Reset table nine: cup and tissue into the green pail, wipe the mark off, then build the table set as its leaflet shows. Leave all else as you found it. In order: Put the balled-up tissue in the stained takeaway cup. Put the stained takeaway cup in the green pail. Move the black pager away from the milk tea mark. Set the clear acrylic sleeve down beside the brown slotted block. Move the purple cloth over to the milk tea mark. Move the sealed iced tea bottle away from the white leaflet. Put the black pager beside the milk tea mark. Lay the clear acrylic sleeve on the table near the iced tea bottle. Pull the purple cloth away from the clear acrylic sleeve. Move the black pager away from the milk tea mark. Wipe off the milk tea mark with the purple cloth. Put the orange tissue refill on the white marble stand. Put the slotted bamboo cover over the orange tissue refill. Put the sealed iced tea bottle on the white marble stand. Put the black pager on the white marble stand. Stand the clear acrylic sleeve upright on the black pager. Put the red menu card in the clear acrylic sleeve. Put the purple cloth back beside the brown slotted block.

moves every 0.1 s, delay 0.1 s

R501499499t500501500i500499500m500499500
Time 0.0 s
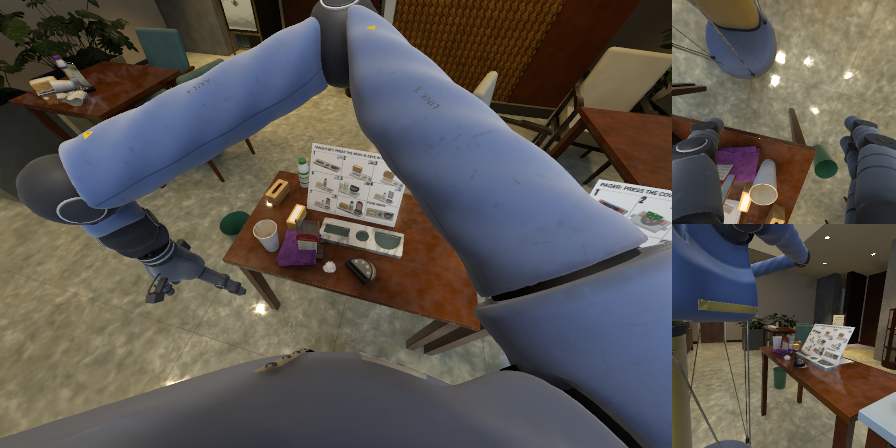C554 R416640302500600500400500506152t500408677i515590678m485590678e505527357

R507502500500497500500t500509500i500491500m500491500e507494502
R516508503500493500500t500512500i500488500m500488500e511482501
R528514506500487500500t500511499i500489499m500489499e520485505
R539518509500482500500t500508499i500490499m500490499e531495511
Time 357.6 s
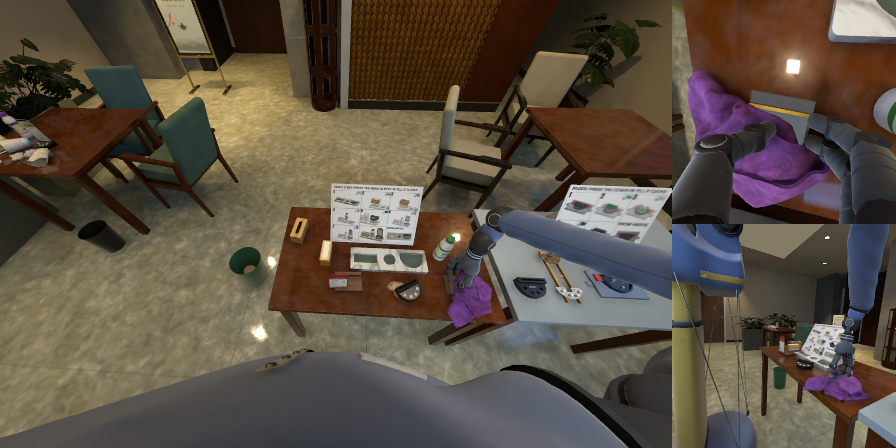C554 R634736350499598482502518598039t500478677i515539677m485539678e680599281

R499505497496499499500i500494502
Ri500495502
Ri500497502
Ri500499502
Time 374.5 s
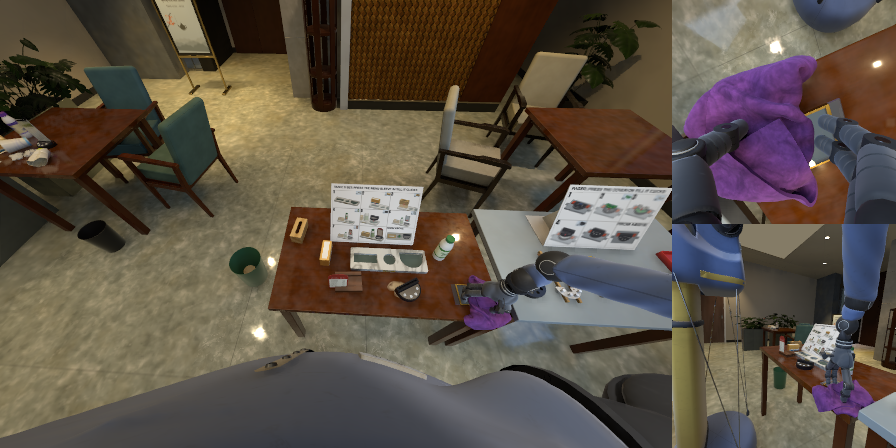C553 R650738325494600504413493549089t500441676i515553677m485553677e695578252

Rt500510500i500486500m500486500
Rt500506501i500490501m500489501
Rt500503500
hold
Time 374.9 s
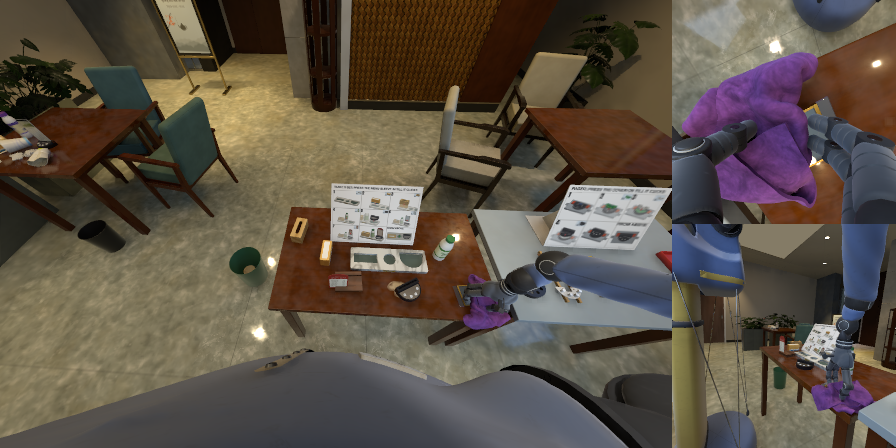C553 R650738326494600504413493549065t500453676i515540676m485542676e695578252

R500512497t500501500i500497501m500495501
Rt500501501i500498501m500496501
Rt500500501i500499501m500497501
hold
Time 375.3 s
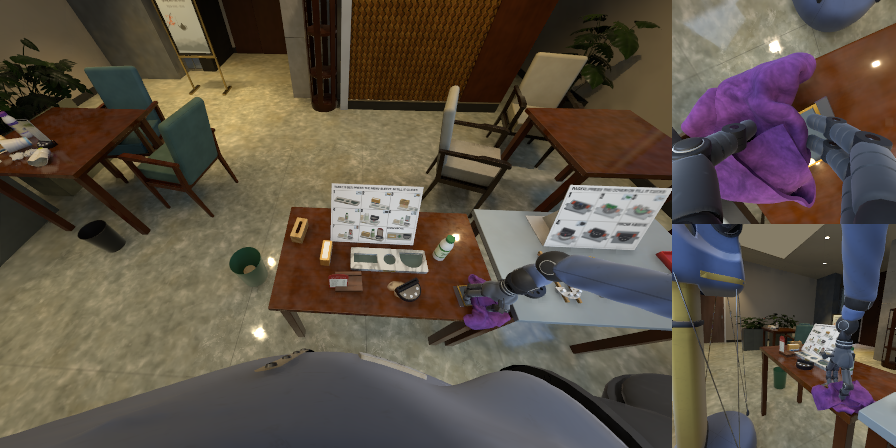C553 R650738326494600504413492549064t500452675i515539677m485540676e695578252

Rm500497501
Rt500499501i500498501
hold
Rm500496501
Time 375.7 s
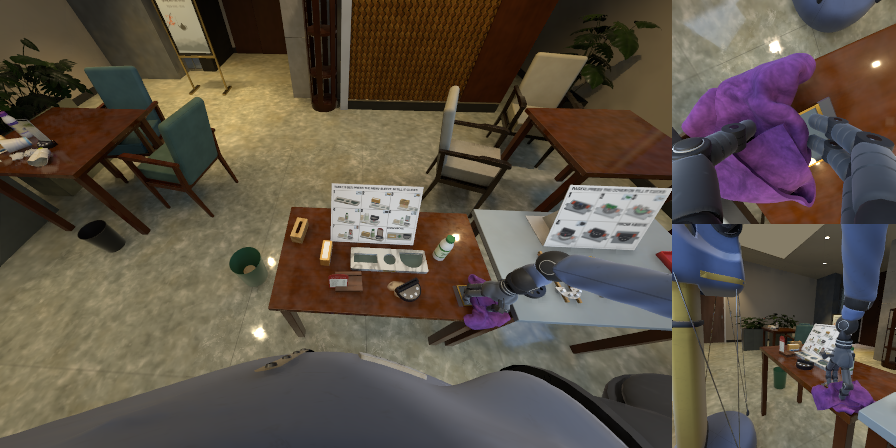C553 R650738326494600504413493549067t500452676i515541677m485542677e695578252

hold
Rt500499501i500497501m500496501
R497513500t500491503i500507503m500506503
R493513504t500472504i500522504m500521504
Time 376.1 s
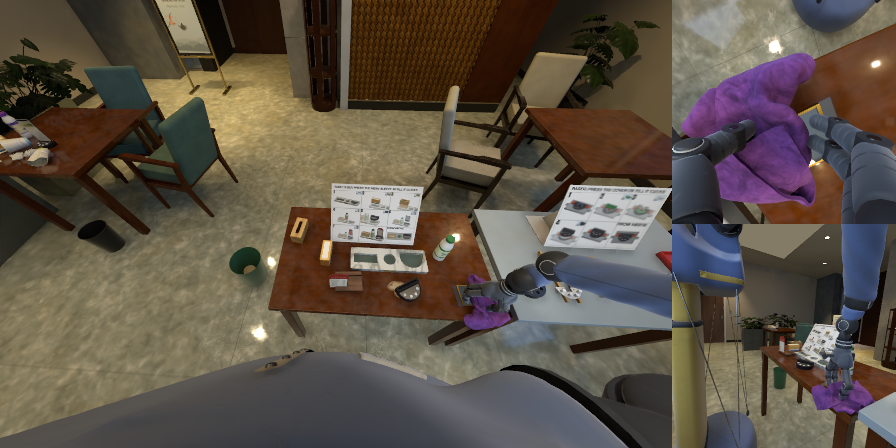C553 R650737326494600504413492549068t500452676i515542678m485543677e695578252

R490514507t500464502i500543501m500543502
R489515509t500462498i500541499m500542500
R490517508t500468494i500533495m500534495
R491516507t500475493i500514497m500525493
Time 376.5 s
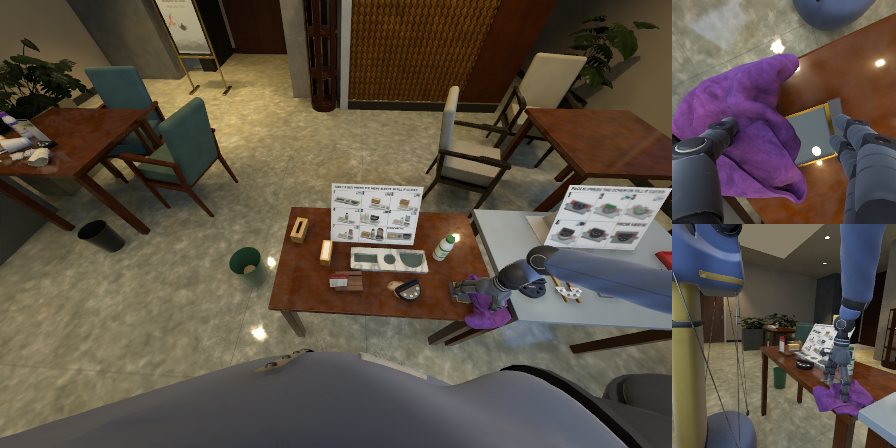C553 R646737330497600502413496549137t500420680i515581680m485580680e694581256

R491514506t500485494i500509498m500519493
R491510505i500502500m500513495
R493507502t500503501i500499501m500498501
Rt500508504i500497501m500490504
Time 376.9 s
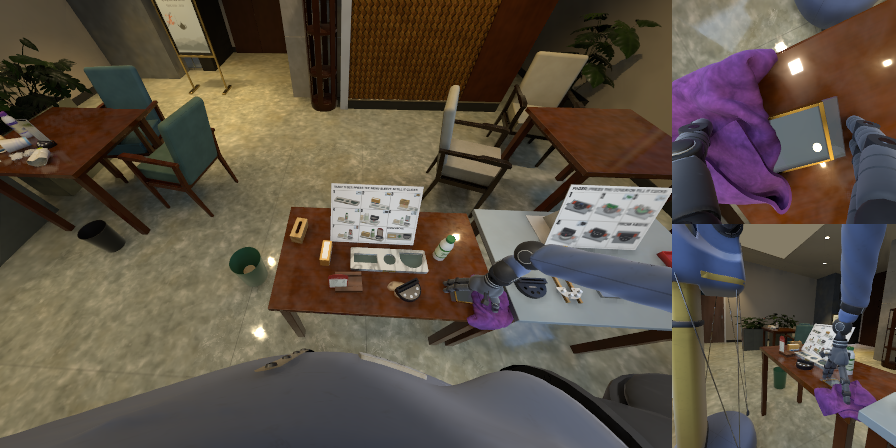C554 R642740331499600500413499549152t500396670i515592677m485602673e691585261

Rt500512507m500489505
Rt500516508m500493503
R497505500t500519509i500498501m500496501
R497505500t500521510m500496501
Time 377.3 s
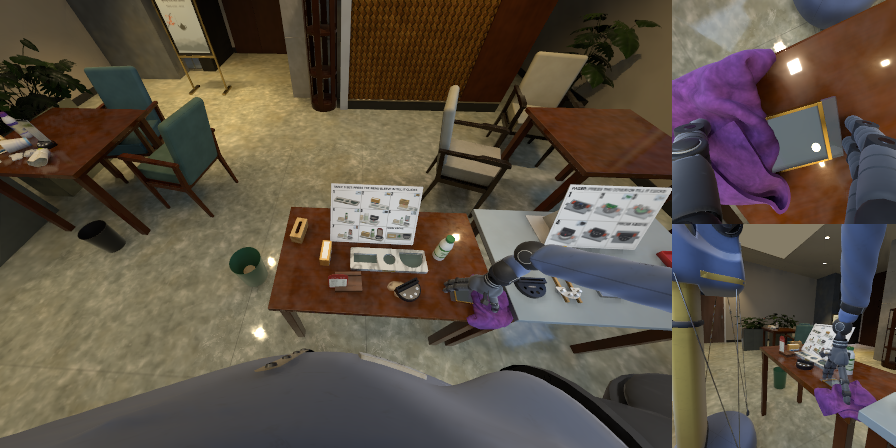C553 R642740332498600501413498549152t500395670i515591678m485593677e691585261

Rt500523511i500497501m500495501
Rt500525511
Rt500527511
Rt500528511i500497501m500497502
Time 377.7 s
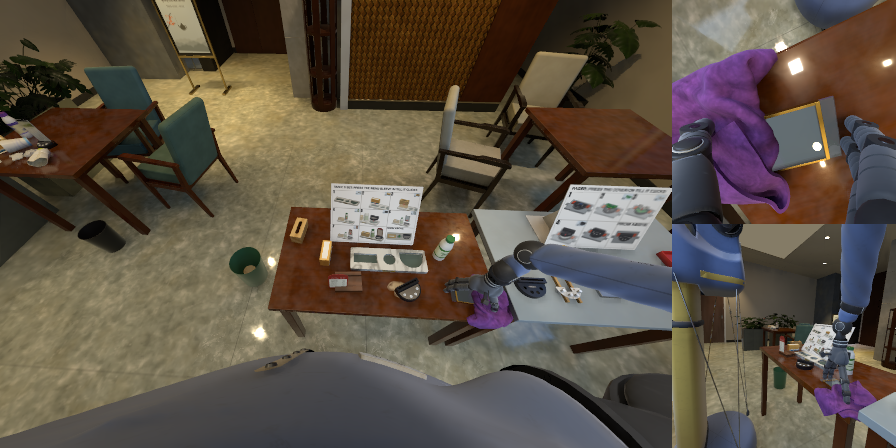C553 R643740332499600500413499549152t500399672i515590678m485590677e691585261

R495506500503500506500t500528510
R495507500t500529510
Rt500529509i500498501m500497501
Rt500529509
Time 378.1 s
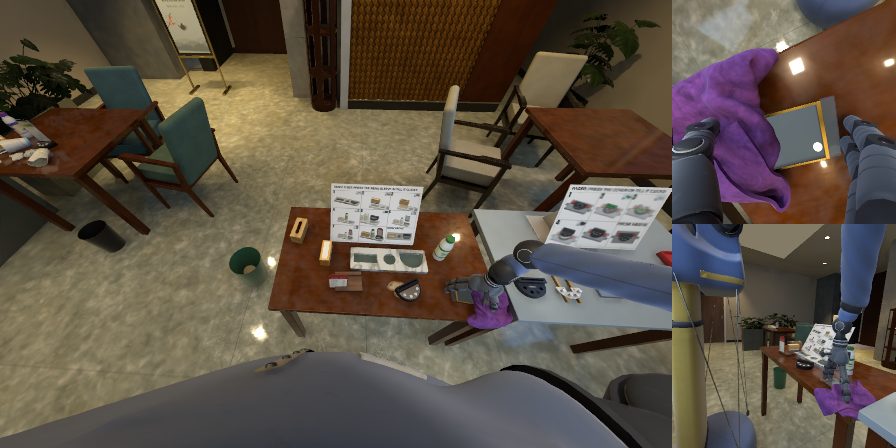C553 R643739332500600500413500549152t500404675i515589678m485590678e691585261

Rt500529509
hold
Rt500528509i500499501
R495507500504500508500t500529509
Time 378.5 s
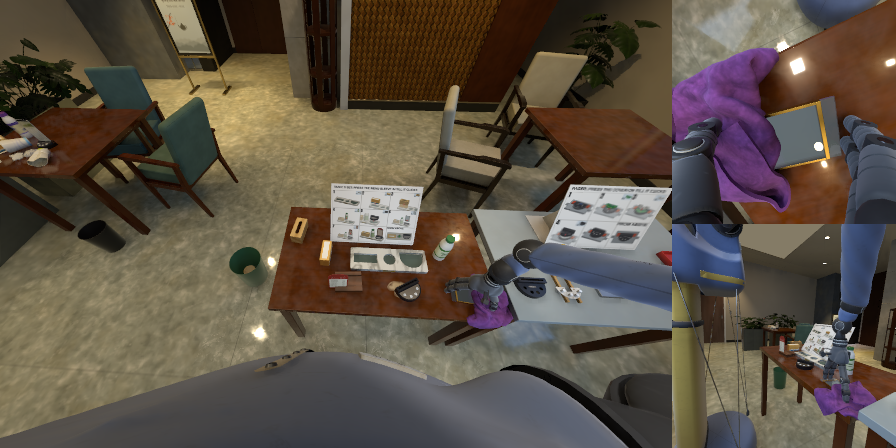C553 R643739332501600500413501549152t500407676i515589678m485590678e691585262

R496503499506500511500
R498500498507500514500m500496502
R498498498507500514500t500528507i500501499
R497500499507500512500
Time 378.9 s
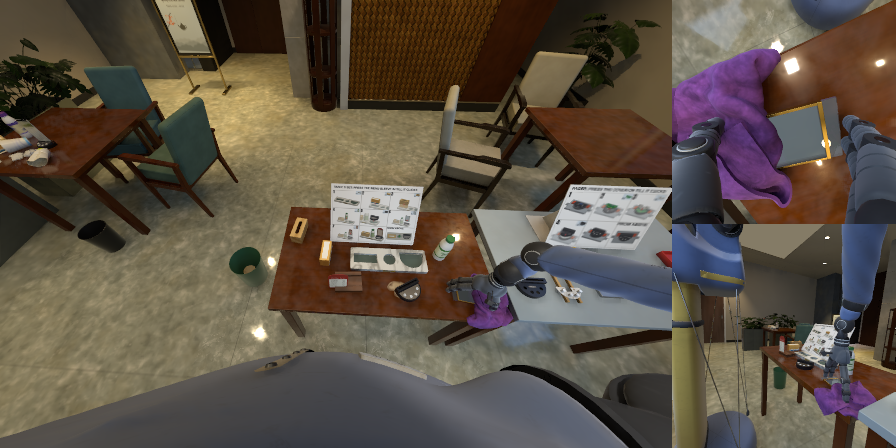C553 R644737331495600503413494549152t500411678i515588679m485592677e692583258

R496503499t500523505m500493502
R495504499504500508500t500521505m500491503
R495506500t500516504m500499500
Rt500513504m500503499
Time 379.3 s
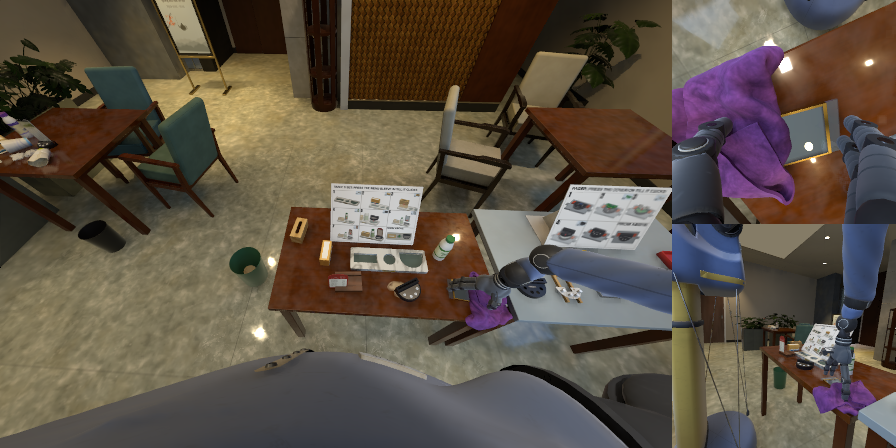C553 R644736332491599506413489549146t500418680i515589678m485586679e693580254

Rt500511503
R496507499t500501500i500495500m500497499
R500506496503500507500t500495497i500488500m500489499
R505506494504500508500t500494497i500488500
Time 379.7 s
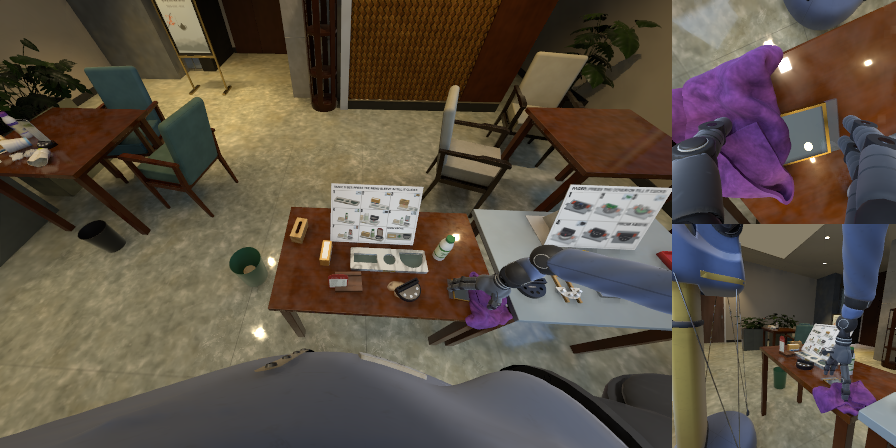C553 R644736332490599506413489549146t500417679i515586678m485585679e694580254

R509506491504500508500t500493498i500489500m500489500
R512506490504500508500i500489500m500488500
R512506490504500508500i500489500m500488500
R511506490504500508500i500489500m500489500
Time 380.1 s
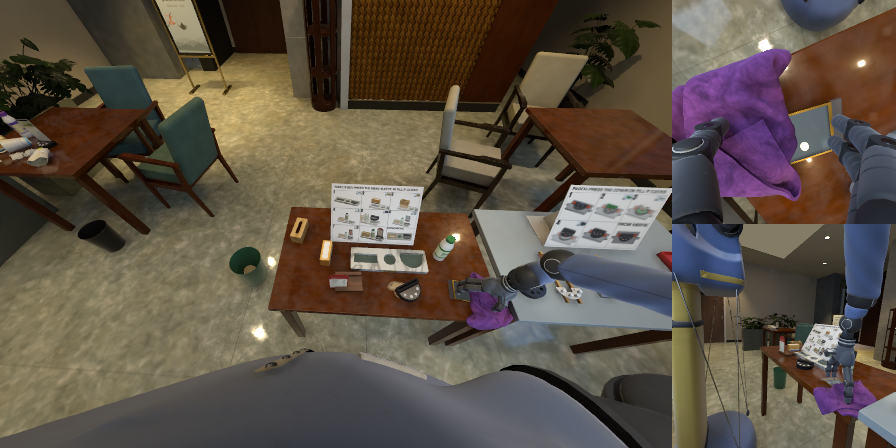C553 R648735329487599508414484548133t500415678i515570678m485570678e695577250

R510507490504500508500i500489500m500488500
R509509491i500489500m500488500
R505512494501501503500t500500499i500501500m500500499
R501515496498501499500t500509500i500496500m500496500
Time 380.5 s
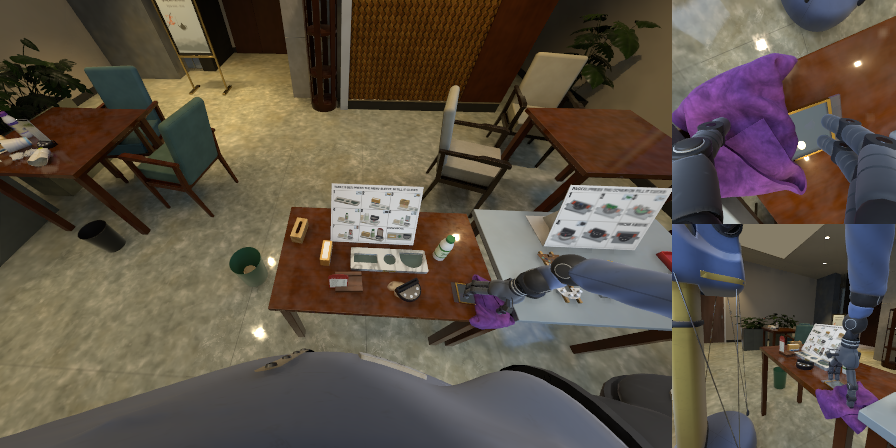C553 R652735327485598509414482548119t500416679i515559678m485557678e696575246

R497517498497500497500t500503498i500496500m500496500
R495517499497500496500t500509498i500496499
R491514503499500499500t500516499i500496500
R489512506500501501500t500521501
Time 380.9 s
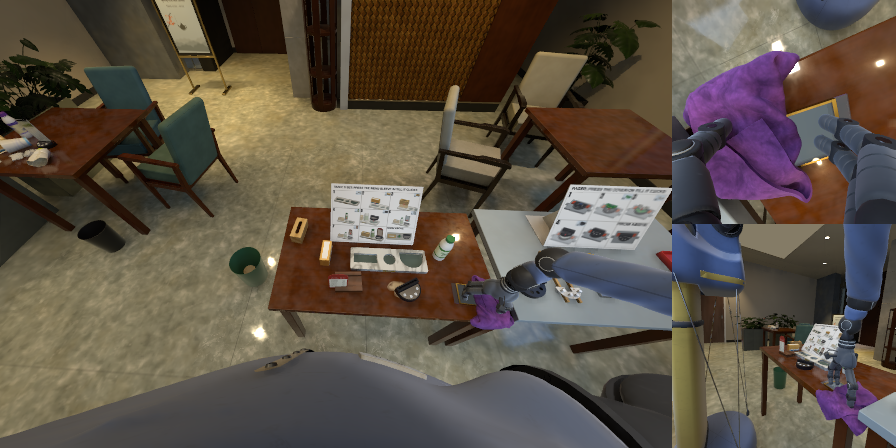C553 R651738328495600503413494549109t500422676i515554677m485552677e694579252

R486512511t500512501i500497501m500498501
R483512515t500517502i500490501m500490501
R481512517t500528500i500484499m500485499e493513521
R482512518t500533500i500483499m500485499e492514522
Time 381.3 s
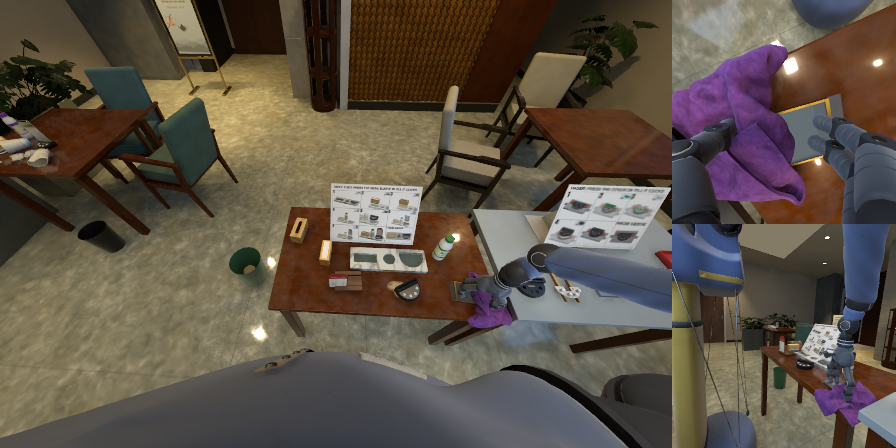C553 R647738333495600503413494549093t500428675i515545677m485542676e693582257

R482512517t500519501i500509502m500513502
R483512513t500515501i500517503m500521503
R501500499500500499500t500514501i500517503m500517503
R500499499500500499500i500510502
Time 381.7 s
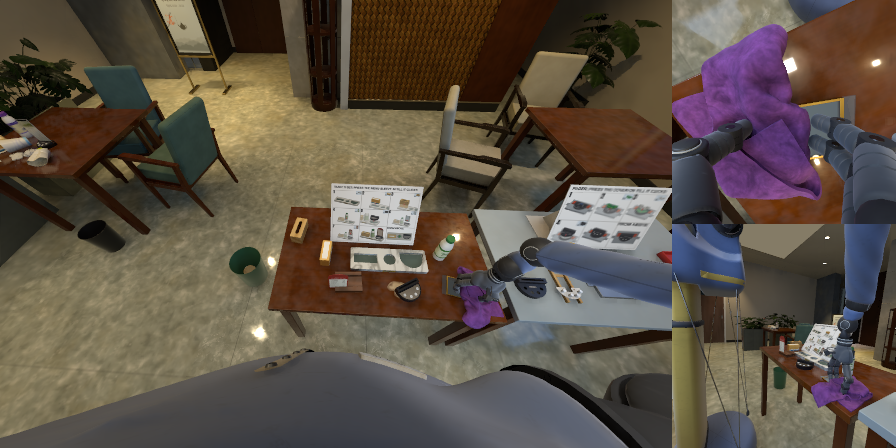C554 R643737336494600503413493549077t500447676i515547677m485547677e692583260

Rt500510500
R498501500i500500501m500499500
Rt500502500i500497500m500497500
Rt500500501i500495499m500496499
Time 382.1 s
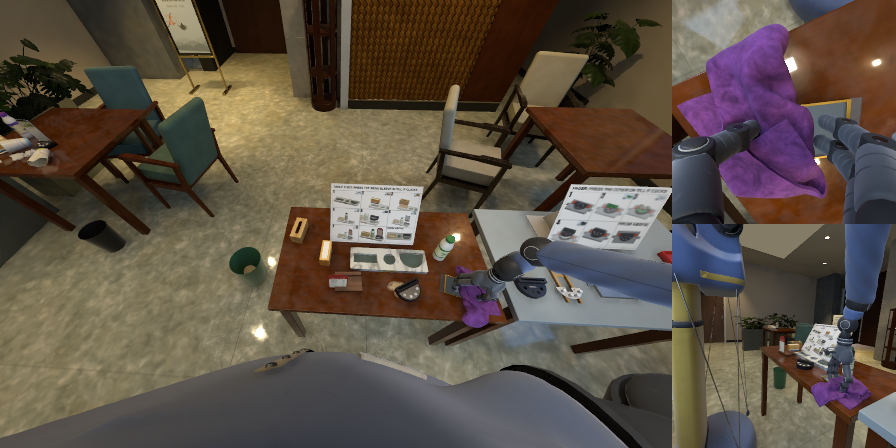C554 R643737336495600503413494549073t500457676i515554679m485552678e691583259

Rt500499500i500494499m500496499
Rt500498500i500494499m500496500
Rt500496500i500494500
Rt500496500i500494500m500499500
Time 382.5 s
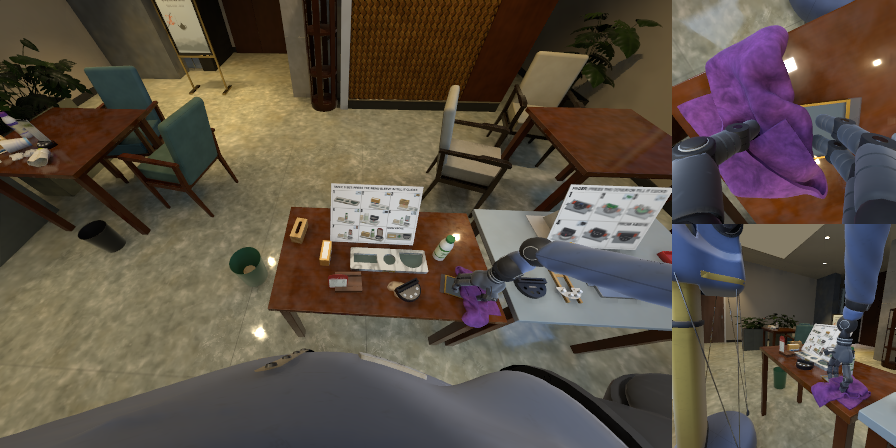C554 R643737336495600503413494549071t500456677i515550678m485548678e691583259

Rt500495500
hold
Rt500496500i500496500
hold
Rt500497500
Rm500500501
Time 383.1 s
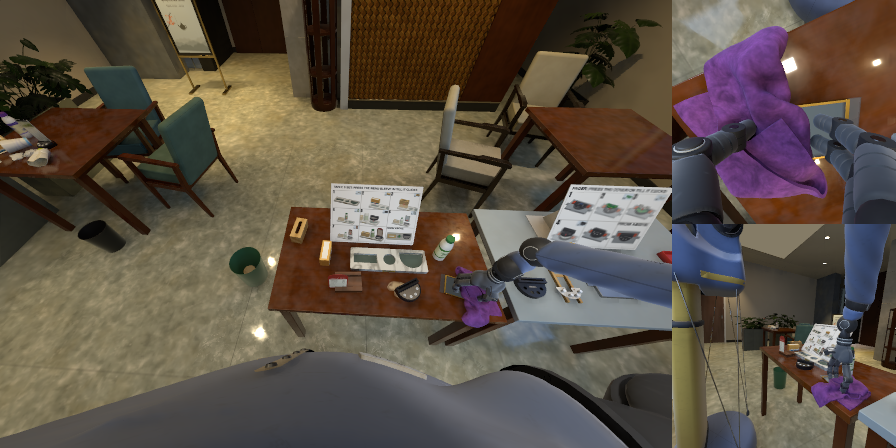C554 R643737336495600503413494549074t500451676i515548678m485548678e691583259

Ri500496500
Rt500498501
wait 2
Rm500499500
Ri500499500
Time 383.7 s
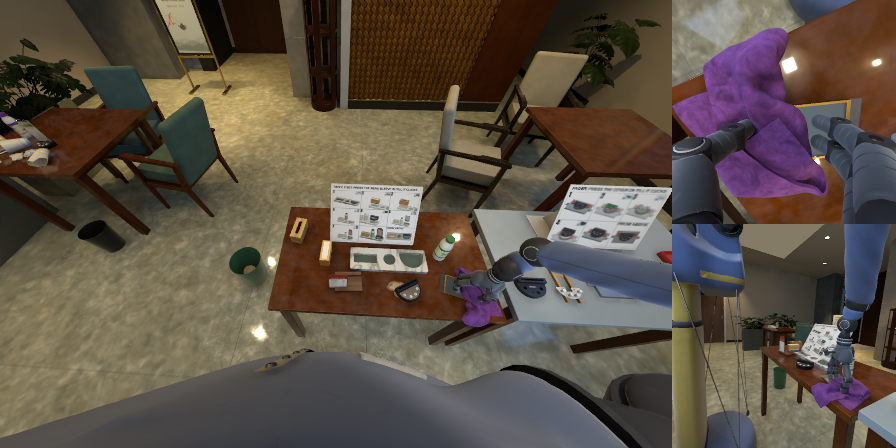C554 R643737336495600503413494549075t500450677i515545678m485548678e691583259

Rt500499500
Rt500501500i500501500
Rm500498500
hold
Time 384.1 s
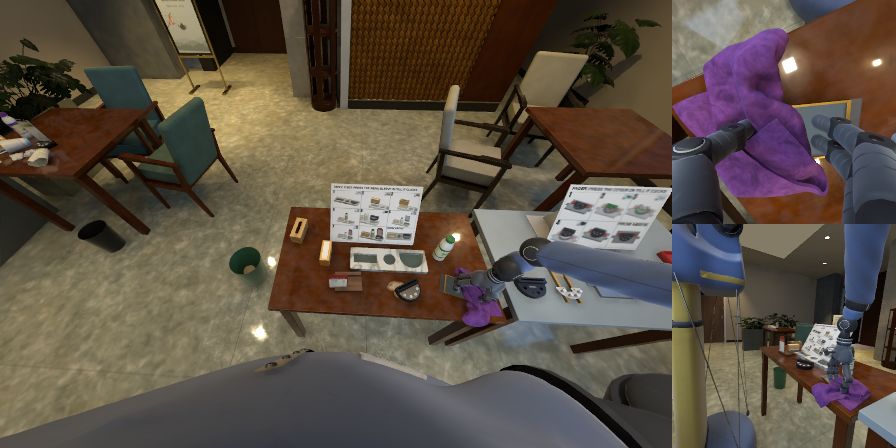C554 R643737336495600503413494549075t500450677i515546678m485549678e691583259

Ri500501500
hold
Ri500502501m500497500
Rt500501500
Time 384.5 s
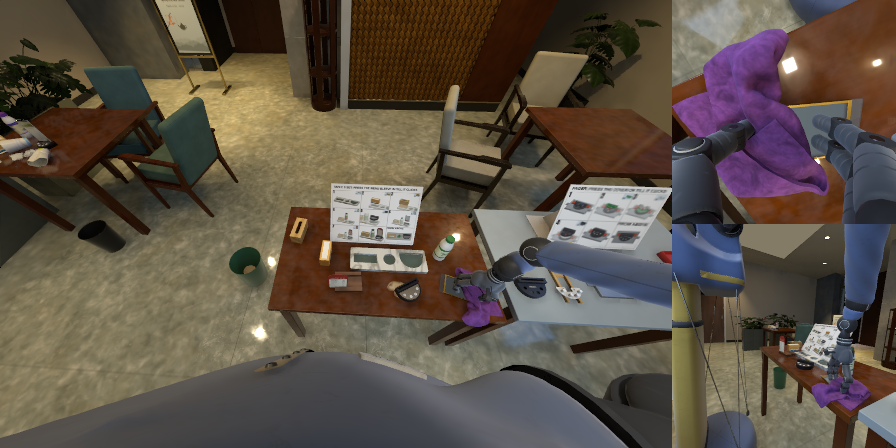C554 R643737336495600503413494549075t500450677i515546678m485549678e691583259

hold
Ri500502500m500497500
hold
hold
Rt500501500
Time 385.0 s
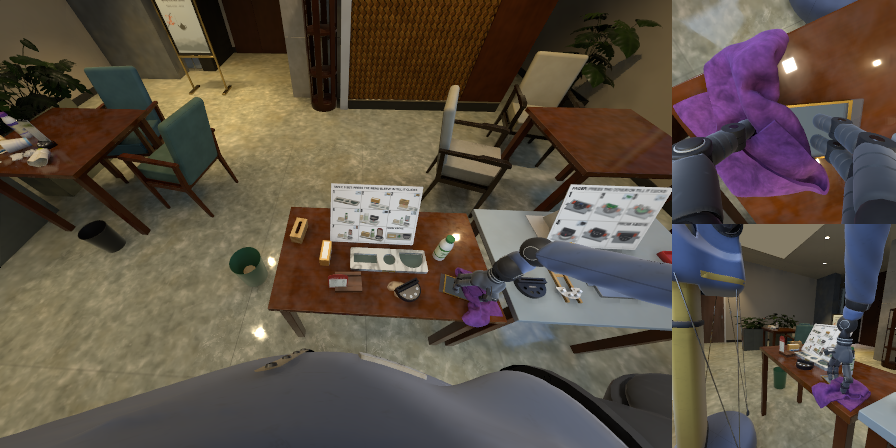C554 R643737336495600503413494549074t500450677i515547678m485548678e691583260

hold
hold
hold
hold
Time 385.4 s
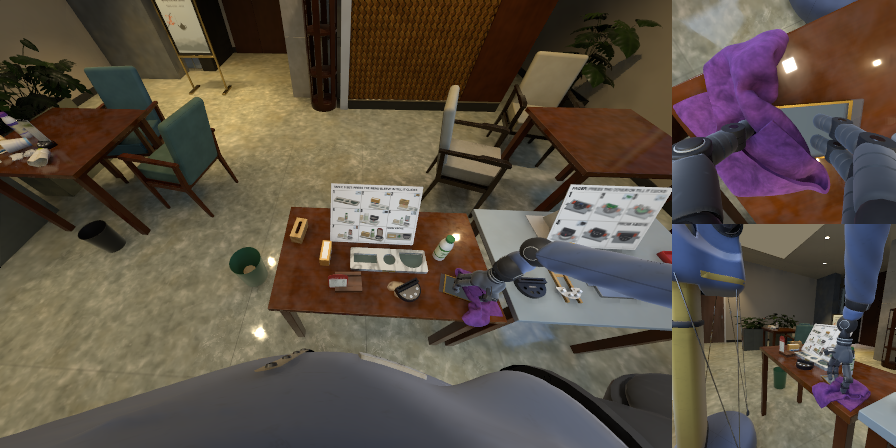C554 R643737336495600503413494549075t500450677i515548678m485548678e691583259

Rt500502500
hold
hold
Rm500498500
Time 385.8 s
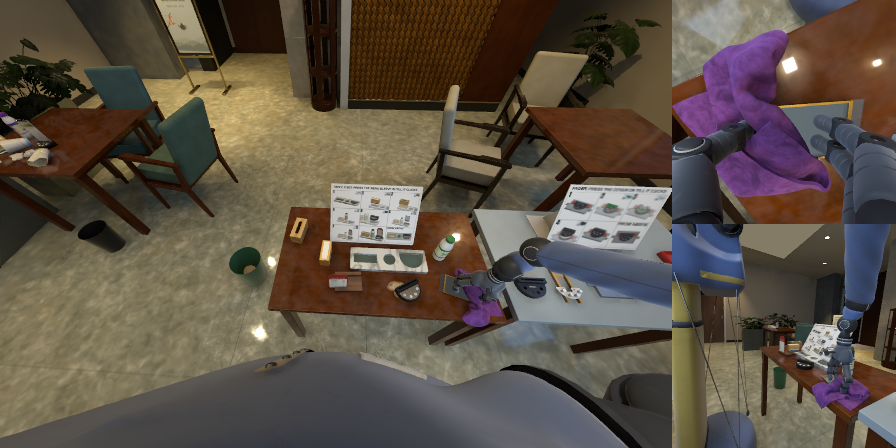C554 R643737336495600503413494549075t500451677i515548678m485548678e691583259

Rm500500499
Ri500499500
hold
R500503499500500501500m500501501
R500507499501500502500m500501501
R500509499502500502500
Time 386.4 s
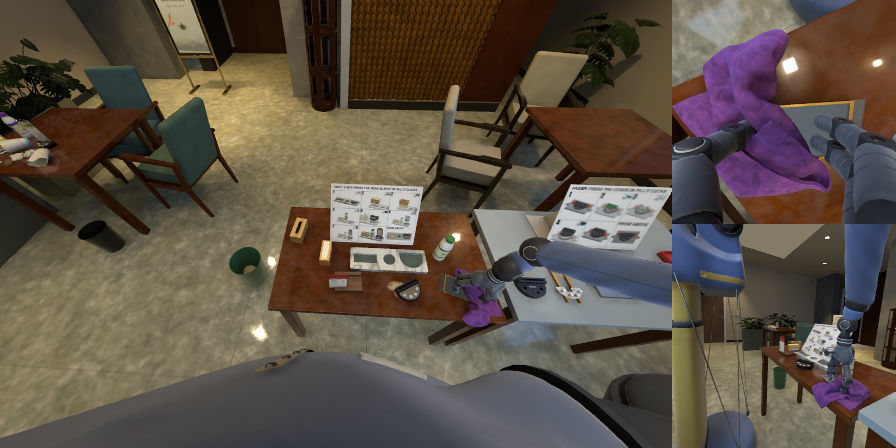C554 R643737336494600503413494549074t500451677i515548678m485547677e691583260

R499512499t500501500
R499512499501500502500
Rm500501501
hold
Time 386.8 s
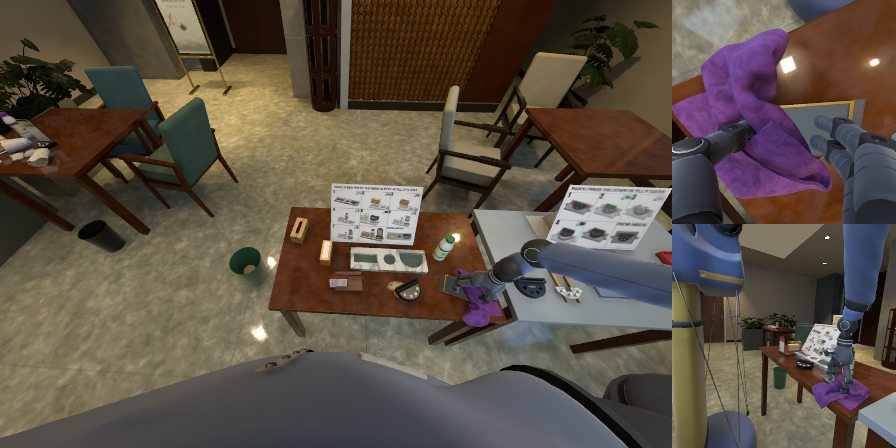C553 R644738336493600504413492549074t500451676i515549678m485547678e692583260

Ri500498501
Rt500501502m500501501
Ri500497501
R500512499t500496502i500501501m500506501
R503512498t500485502i500511501m500516501
R507513496500500501500t500474501i500523500m500527500
